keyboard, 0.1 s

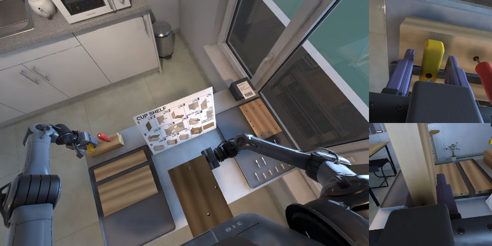R 32 756 46, -91 -1 -40, -40 -2 91, 20. L -509 848 168, 2 100 -2, 92 -1 40, 47. Base. Camera 963, 0 94 33, 100 0 0

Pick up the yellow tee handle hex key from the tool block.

R> x20 L> d2 f4
